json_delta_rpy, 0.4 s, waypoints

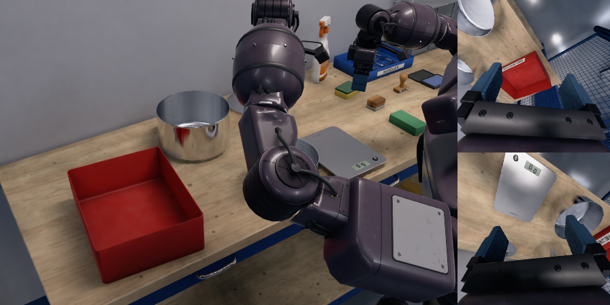R 320 -448 301, 3 6 -100, 11 99 6, 94. L 532 -30 446, 0 0 -100, 0 100 0, 94. Camera 425 855 930, 17 -80 -58, -98 -21 -1

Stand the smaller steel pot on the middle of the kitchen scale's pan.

{"right": {"position": {"x": 31.9, "y": -4.6, "z": -49.7}, "rotation": {"roll": 8.4, "pitch": 0.5, "yaw": -9.7}}, "left": {"position": {"x": 0.2, "y": -0.2, "z": -0.2}}}
